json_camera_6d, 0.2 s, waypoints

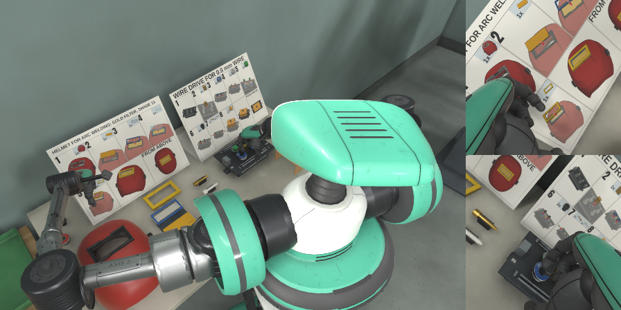R 58 -9 1208, 0 68 73, -76 -48 44, 32, tips 15 14 124, 15 79 125, 6 44 74, -10 40 66, -21 39 59. L -445 126 1080, 1 68 73, 26 70 -66, 36, tips 15 -12 124, 15 -82 126, 6 -43 74, -10 -40 66, -21 -39 59. Base. Camera 1032, 0 -68 -73
{"right": {"position": [0.058, -0.009, 1.208], "rotation": [-0.655, 0.551, -0.517, -0.756, -0.481, 0.445], "gripper": 0.032, "thumb": [0.015, 0.014, 0.124], "index": [0.015, 0.079, 0.125], "middle": [0.006, 0.044, 0.074], "ring": [-0.010, 0.040, 0.066], "little": [-0.021, 0.039, 0.059]}, "left": {"position": [-0.445, 0.126, 1.080], "rotation": [0.965, -0.196, 0.175, 0.262, 0.704, -0.659], "gripper": 0.036, "thumb": [0.015, -0.012, 0.124], "index": [0.015, -0.082, 0.126], "middle": [0.006, -0.043, 0.074], "ring": [-0.010, -0.040, 0.066], "little": [-0.021, -0.039, 0.059]}, "base": [0.000, 0.000, 0.000]}

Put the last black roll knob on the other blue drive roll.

{"right": {"position": [0.058, -0.009, 1.208], "rotation": [-0.655, 0.551, -0.517, -0.756, -0.481, 0.445], "gripper": 0.033, "thumb": [0.015, 0.014, 0.124], "index": [0.015, 0.079, 0.125], "middle": [0.006, 0.043, 0.073], "ring": [-0.010, 0.040, 0.066], "little": [-0.021, 0.039, 0.059]}, "left": {"position": [-0.501, 0.151, 1.054], "rotation": [0.905, -0.313, 0.289, 0.426, 0.655, -0.625], "gripper": 0.036, "thumb": [0.016, -0.011, 0.125], "index": [0.015, -0.082, 0.126], "middle": [0.006, -0.043, 0.074], "ring": [-0.010, -0.040, 0.065], "little": [-0.021, -0.039, 0.060]}, "base": [0.000, 0.000, 0.000]}
